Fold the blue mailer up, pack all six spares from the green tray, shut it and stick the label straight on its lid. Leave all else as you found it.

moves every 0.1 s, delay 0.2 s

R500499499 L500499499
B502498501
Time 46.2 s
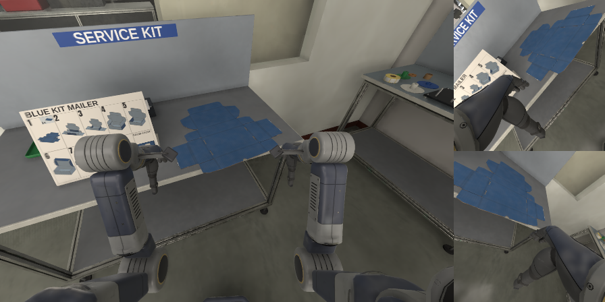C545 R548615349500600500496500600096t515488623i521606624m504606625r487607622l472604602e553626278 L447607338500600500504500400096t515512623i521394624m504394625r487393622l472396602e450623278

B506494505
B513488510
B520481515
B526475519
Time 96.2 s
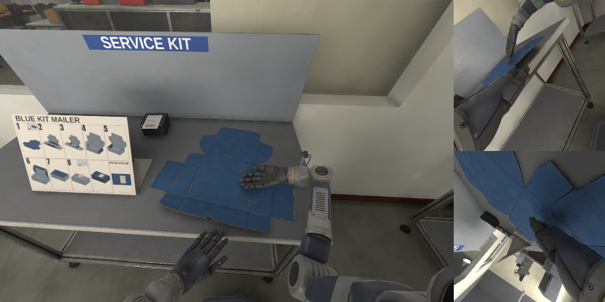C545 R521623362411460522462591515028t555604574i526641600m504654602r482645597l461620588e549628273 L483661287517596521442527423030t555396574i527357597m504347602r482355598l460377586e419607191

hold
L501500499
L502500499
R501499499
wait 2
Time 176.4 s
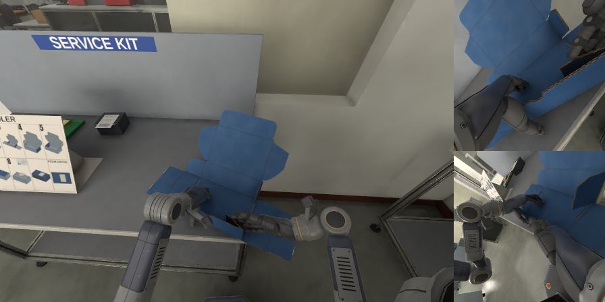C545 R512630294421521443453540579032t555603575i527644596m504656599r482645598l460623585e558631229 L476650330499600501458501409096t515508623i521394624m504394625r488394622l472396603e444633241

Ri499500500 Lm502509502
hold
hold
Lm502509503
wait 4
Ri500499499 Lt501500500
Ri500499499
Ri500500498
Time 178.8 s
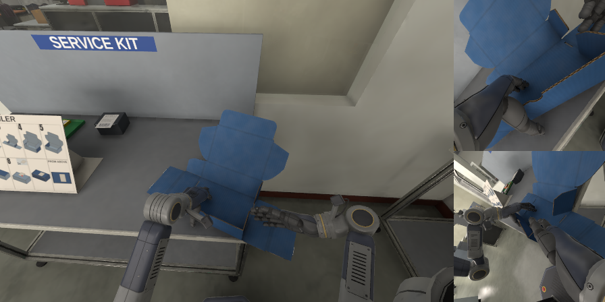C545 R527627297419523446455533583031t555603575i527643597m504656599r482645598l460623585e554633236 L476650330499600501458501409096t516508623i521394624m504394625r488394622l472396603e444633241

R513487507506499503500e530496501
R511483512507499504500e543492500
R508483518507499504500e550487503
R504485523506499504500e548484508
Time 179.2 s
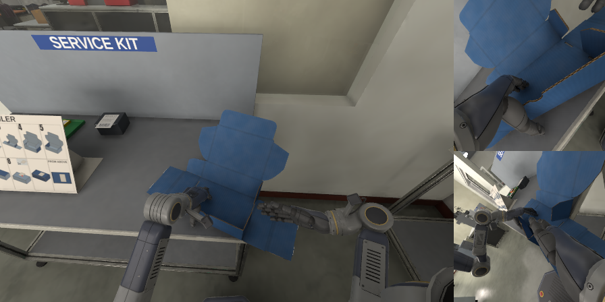C545 R533622298419524447452524584031t555603575i527643597m504656599r482645598l460623585e563632237 L476650330499600501458501409096t516508623i521394624m504394625r488394622l472396603e444633241

R501488525505499503500e538485514
R499493526504500502500e526489518
R498499528502501502500
R499504528501501501500
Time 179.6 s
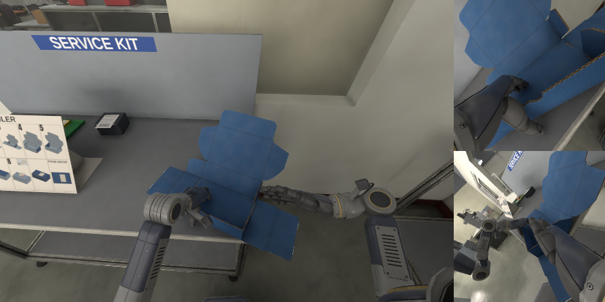C545 R536615307419525447448513585031t555603575i527643597m504656599r482645598l460623585e583625240 L476650330499600501458500409096t516508623i521394624m504394625r488394622l472396603e444633241

R499508526e517489519
R499508522e517488516 Lm502507503
R499507517e510492513
R499505512
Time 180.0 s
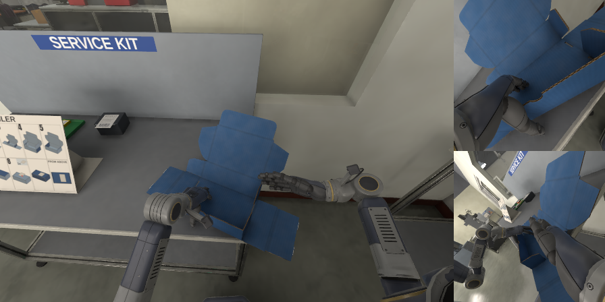C545 R535616319419525448448510585031t555603575i527643597m504656599r482645598l460623585e591621250 L476650330499600501458500409096t516508623i521394624m504394625r488394622l472396603e444633241

hold
hold
hold
Lm501507502
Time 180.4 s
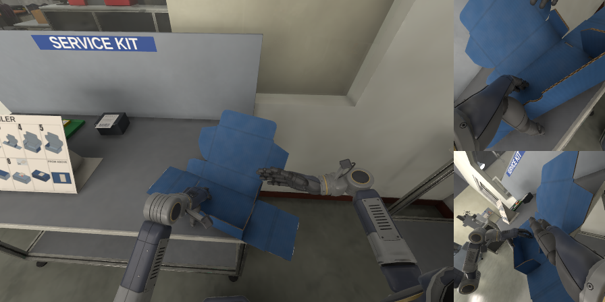C545 R535618325418525448449510585031t555603575i527643597m504656599r482645598l460623585e594618254 L476650330499600501458501409096t516508623i521394624m504394626r488394622l472396603e444633241

hold
hold
Lm501506502
hold
hold
hold
Lm502506502
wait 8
Lm502505502
hold
hold
hold
hold
hold
hold
Lm501505502
hold
hold
hold
hold
hold
hold
hold
R499501500
R497502498
R496503497 Lm502505502
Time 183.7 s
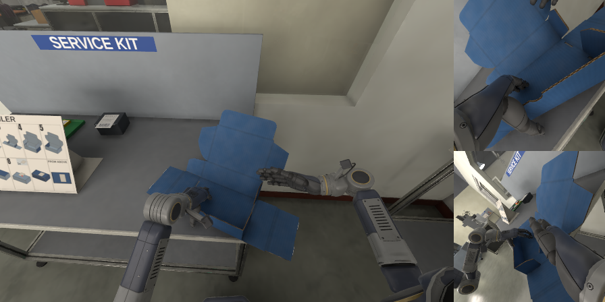C545 R535618325418525448449511585031t555603575i527643597m504656599r482645598l460623585e594618254 L476650330499600501458501409096t516508623i521394624m504394625r488394622l472396603e444633241

R497503496500500501500
R497503496
R496503497
R496503497
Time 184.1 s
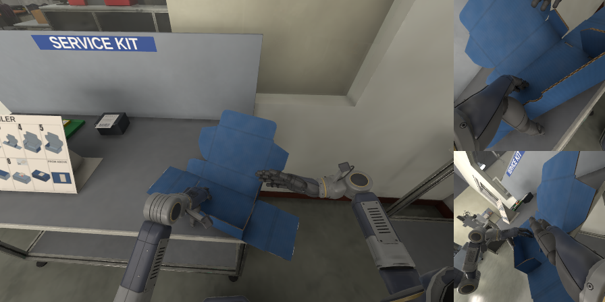C545 R534620323418524448449510585031t555603575i527643597m504656599r482645598l460623585e593619253 L476650330499600501458501409096t516508623i521394624m504394625r488394622l472396603e444633241

R497503497
R497502496
R497501495
R497501495
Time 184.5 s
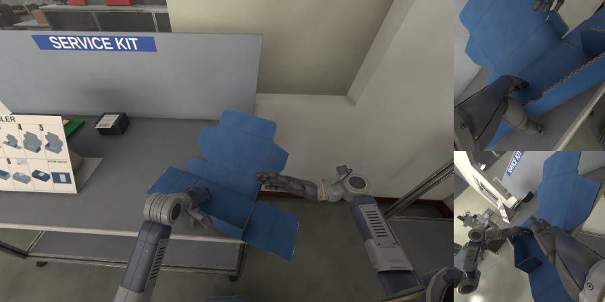C545 R533621322418524448449510585031t555603575i527643597m504656599r482645598l460623585e592620251 L476650330499600501458500409096t516508623i521394624m504394625r488394622l472396603e444633241

R497501496
R497500495
R497500495
R497501495
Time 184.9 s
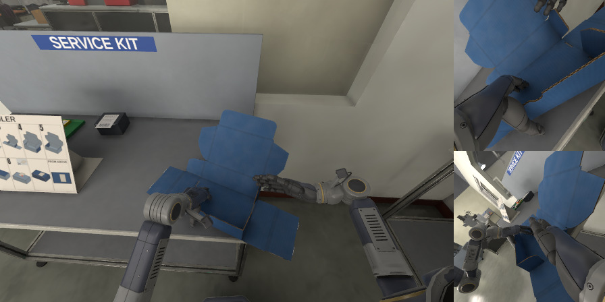C545 R532621320418524448449510585031t555603575i527643597m504656599r482645598l460623585e590621249 L476650330499600501458500409096t516508623i521394624m504394625r488394622l472396603e444633241

R497501495
R497501495
R497501495
R497501495
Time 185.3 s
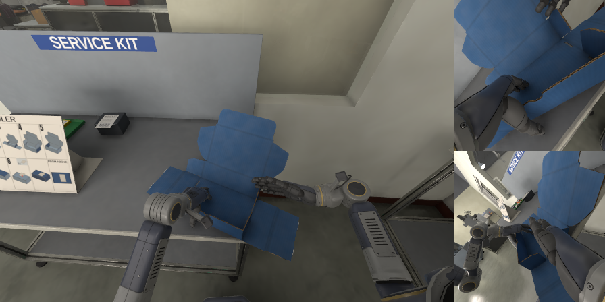C545 R530621318418524448449510585031t555603575i527643597m504656599r483645598l460623585e589623247 L476650330499600501458500409096t516508623i521394624m504394625r488394622l472396603e444633241

R497502495
R497502495
R497501495r499500500
R498501496
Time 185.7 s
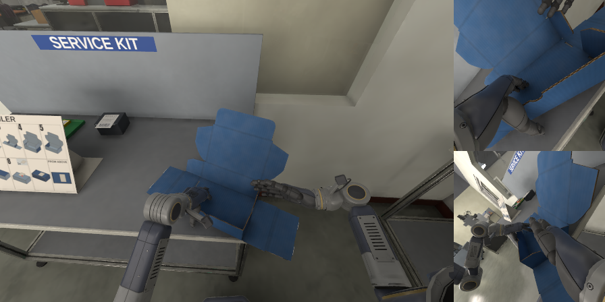C545 R529622316418524448449510585031t555603575i527643597m504656599r483645597l460623585e587624245 L476650330499600501458500409096t516508623i521394624m504393625r488394622l472396603e444633241

R497502496
R497502496
R498502496r498500500
R498502496
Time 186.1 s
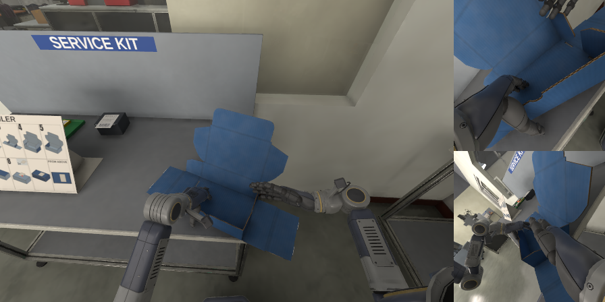C545 R528623314418524448449510585031t555603575i527643597m504656599r483645597l460623585e585624243 L476650330499600501458500409096t516508623i521394624m504393625r488394622l472396603e444633241

R497502496
R498502496
hold
R499501499r497499500
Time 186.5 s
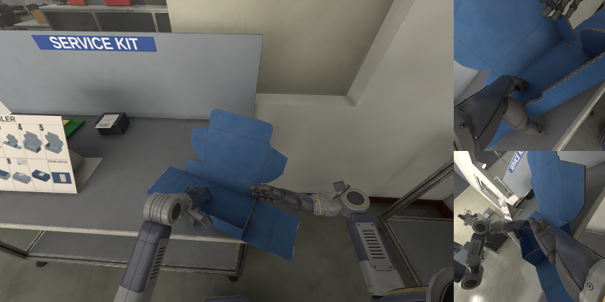C545 R527623312418524448449510585031t555603575i527643597m504656599r483645597l460623585e584625241 L476650330499600501458500409096t516508623i521394624m504393625r488394622l472396603e444633241

Lm501506503
Rr497499500
Rr498499501
Rr498498502
hold
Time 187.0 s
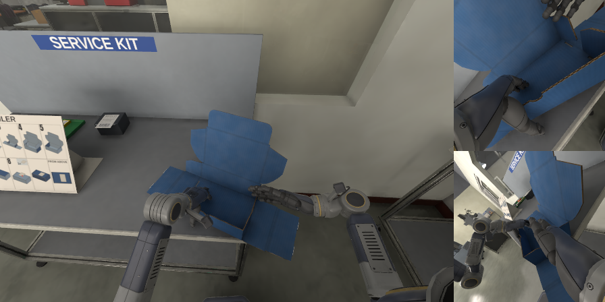C545 R527623311418525448449510585031t555603575i527643597m504656599r483644597l460623585e583626241 L476650330499600501458501409096t516508623i521394624m504393626r488394622l472396603e444633241

hold
Lm501506502
hold
hold
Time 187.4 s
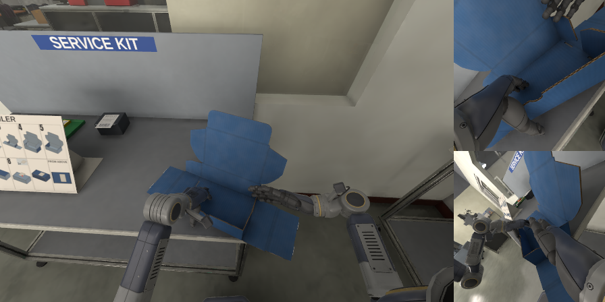C545 R527623311418525448449510585031t555603575i527643597m504656599r483643599l460623585e583626241 L476650330499600501458501409096t516508623i521394624m504394626r488394622l472396603e444633241

Rr497500500 Lm502506501
Rr497501500
hold
Rr498501499
Rr498502498
hold
Rr498502498
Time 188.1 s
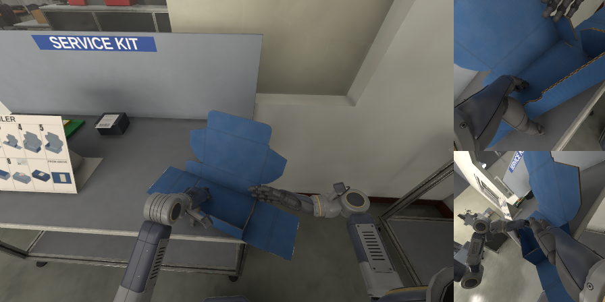C545 R527623311418525448449510585031t555603575i527643597m504656599r482644599l460623585e583626241 L476650330499600501458500409096t516508623i521394624m504393625r488394622l472396603e444633241

Rr498499501 Lm502506503
Rr498498502
hold
Rr498500499 Lm501507503
Rr498501498
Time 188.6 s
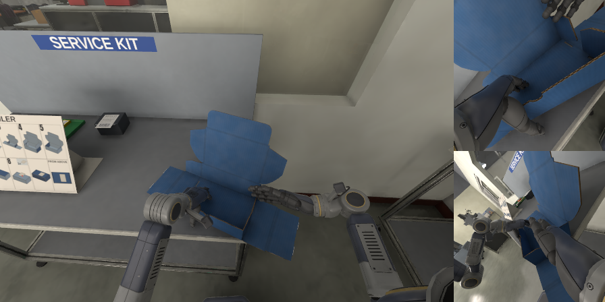C545 R527623311418525448449510585031t555603575i527643597m504656599r482644599l460623585e583625241 L476650330499600501458500409096t516508623i521394624m504393625r488394622l472396603e444633241

Rr498503497
Rr498503497
hold
Rr498500499 Lm502507502
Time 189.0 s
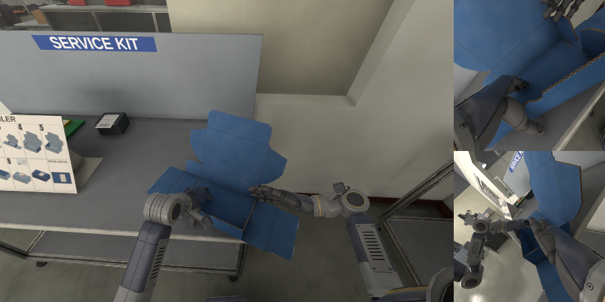C545 R527623311418525448449510585031t555603575i527643597m504656599r482646597l460623585e583625241 L476650330499600501458501409096t516508623i521394624m504393626r488394622l472396603e444633241

Rr498499501
Rr498500499
hold
hold
hold
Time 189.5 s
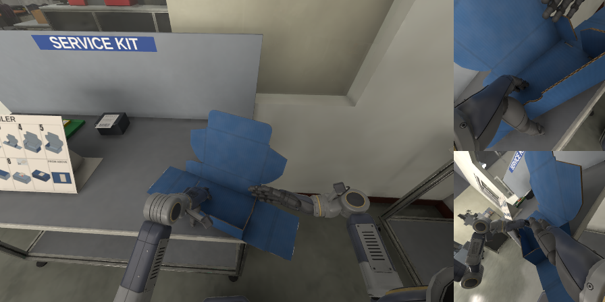C545 R527623311418525448449510585031t555603575i527643597m504656599r482645597l460623585e583626241 L476650330499600501458501409096t516508623i521394624m504394625r488394622l472396603e444633241

Lt501500500
Rr498500500
R501500500 Lm501506501
R505497500500500500500
R510494499501500500500r497500500 Lt499500500
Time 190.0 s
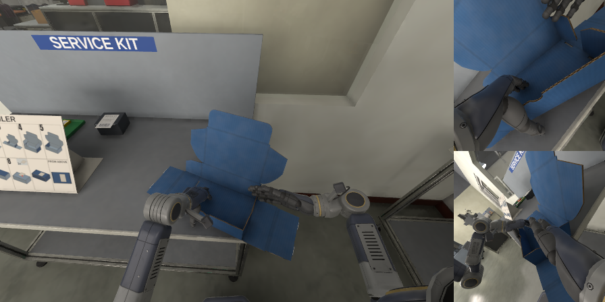C545 R527623311418525448449510585031t555603575i527643597m504656599r483646596l460623585e583626241 L476650330499600501458501409096t516508623i521394624m504394625r488394622l472396603e444633241

R513492497502500499500
R516493496504500499500r501499501
R518495496506500499500 Lm502507503
R518497496509501499500r502500501
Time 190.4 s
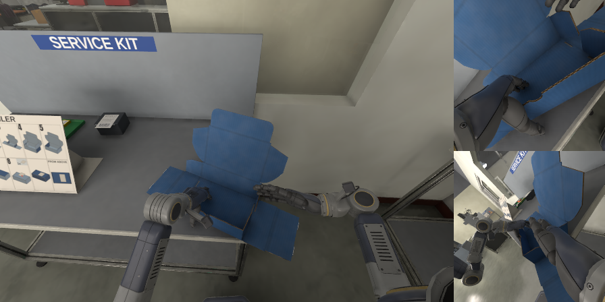C545 R532621310418527449449508586031t555603575i527643597m504656599r480646596l460623585e585625240 L476650330499600501458500409096t516508623i521394624m504393624r488394622l472396603e444633241

R517500495512501499500r501500500
R516502495514500499500
R516503496515500498500
R517504496516501498500
